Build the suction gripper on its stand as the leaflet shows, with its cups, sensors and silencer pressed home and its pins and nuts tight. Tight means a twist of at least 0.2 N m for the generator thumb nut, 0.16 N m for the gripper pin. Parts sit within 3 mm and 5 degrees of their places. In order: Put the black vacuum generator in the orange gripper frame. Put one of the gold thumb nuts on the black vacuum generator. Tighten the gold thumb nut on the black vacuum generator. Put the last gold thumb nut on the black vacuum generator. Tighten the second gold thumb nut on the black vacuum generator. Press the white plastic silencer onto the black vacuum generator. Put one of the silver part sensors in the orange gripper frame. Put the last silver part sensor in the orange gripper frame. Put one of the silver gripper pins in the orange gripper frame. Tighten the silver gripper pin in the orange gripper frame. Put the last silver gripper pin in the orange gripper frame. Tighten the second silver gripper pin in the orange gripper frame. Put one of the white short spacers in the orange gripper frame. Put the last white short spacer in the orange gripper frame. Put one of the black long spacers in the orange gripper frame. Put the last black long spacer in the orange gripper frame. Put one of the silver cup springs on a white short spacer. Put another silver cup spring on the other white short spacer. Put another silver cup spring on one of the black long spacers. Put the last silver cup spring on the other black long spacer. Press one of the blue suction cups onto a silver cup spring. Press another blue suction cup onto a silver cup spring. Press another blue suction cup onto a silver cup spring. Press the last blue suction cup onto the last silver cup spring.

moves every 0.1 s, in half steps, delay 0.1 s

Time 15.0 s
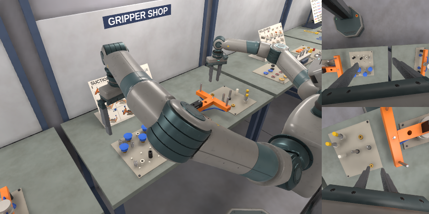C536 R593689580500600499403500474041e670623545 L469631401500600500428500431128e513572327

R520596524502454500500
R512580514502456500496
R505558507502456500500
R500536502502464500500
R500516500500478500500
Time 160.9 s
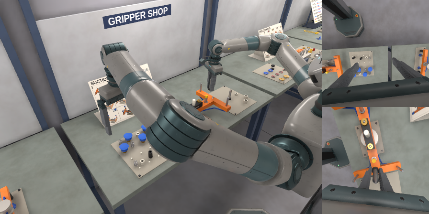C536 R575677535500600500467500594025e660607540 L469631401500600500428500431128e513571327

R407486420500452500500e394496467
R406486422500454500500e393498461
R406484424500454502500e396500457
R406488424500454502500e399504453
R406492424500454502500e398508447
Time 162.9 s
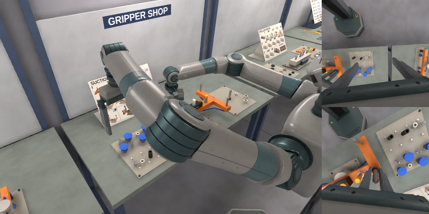C536 R514693487500600500400500494025e598622507 L469631401500600500428500431128e513571327

R504500499
R507504497
R507508497
R505510497
R502512498
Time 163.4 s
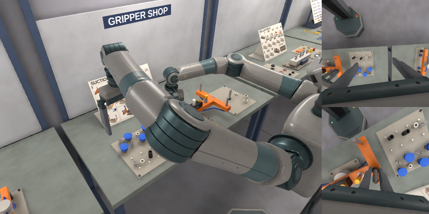C536 R515694486500600500400500494025e598622507 L469631401500600500428500431128e513571327

R502514498
R504510499
hold
hold
R502504498500546500500
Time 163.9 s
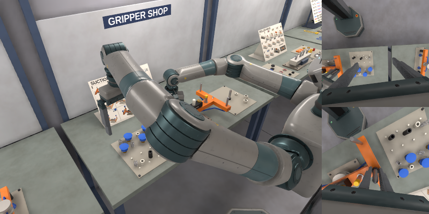C536 R515696486500600500400500494025e597624507 L469631401500600500428500431128e513571327

R502504498500592500500
R502504498500624500500
R502504498500634500500e495490491
R502504498500636500500
R502504498500636500500
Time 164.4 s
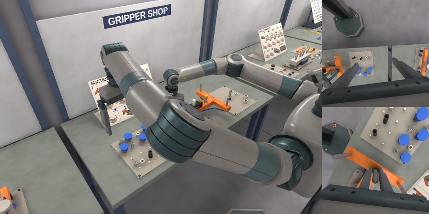C536 R515696486500600500416500555025e597622507 L469631401500600500428500431128e513571327

R502504498500636500500
R502504498500636500500
R500504498500636500500
R500504498502636500500
R500504498502638500500
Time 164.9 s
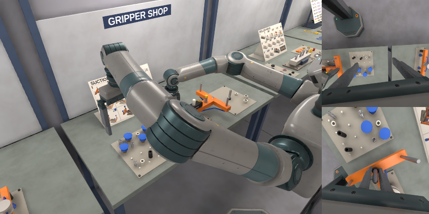C536 R515696486500600500515500599025e597618505 L469631401500600500428500431128e513571328

R502504498502636502500
R502504498500636502500e495482491
R502502498500636502500
R502502498500636500500
R502502498500636500500
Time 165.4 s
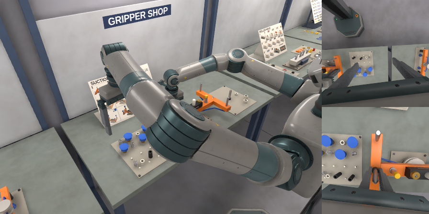C536 R515696486500600500589500546025e597614504 L469631401500600500428500431128e513571328

R502502498500636500500
R502502498500636500500
R502502498500638500500
R502500498500630500500
R502500498500590500500
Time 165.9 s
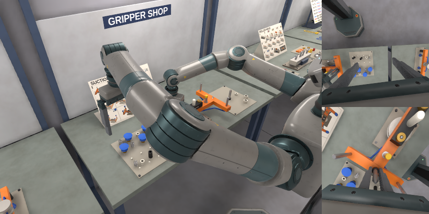C536 R515696486500600500585500447025e597610502 L469631401500600500428500431128e513571327

R502500498500546500500
hold
hold
hold
R504500499500454500514
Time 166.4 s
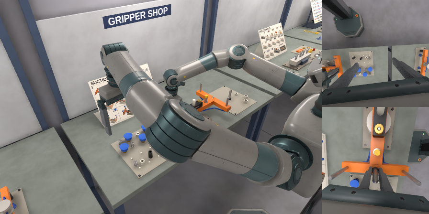C536 R515696486500600500557500418025e596608500 L469631401500600500428500431128e513571327

R504500499500408500510
R502500498500374500500
R502500498500366500500
R502500498498364500500
R502500498498364500500
